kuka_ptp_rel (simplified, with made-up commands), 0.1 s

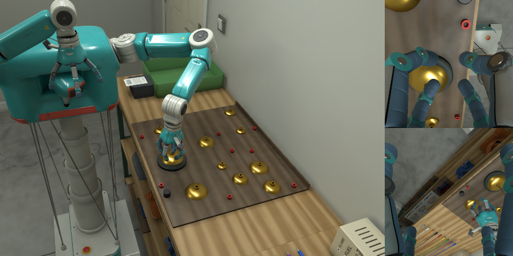R joints 113 16 -50 74 106 -115 0, 352 51 455, 0 0 -100, 0 100 0, 126, tips 0 -73 123, 72 0 123, 0 72 123, -72 0 123. L joints 89 76 -101 110 -79 63 2, 423 331 145, -2 -7 -100, 72 -70 4, 35, tips 0 24 123, 25 0 123, 0 -24 123, -25 0 123. Torso joints 533. Base. Camera 1363 46 998, -75 29 -60, 34 94 3

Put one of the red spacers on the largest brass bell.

L: PTP_REL {A1 2.55, A2 -2.13, A3 -1.42, A4 -0.49, A5 0.46, A6 0.40, A7 1.82}
L: GRIP(35.0)
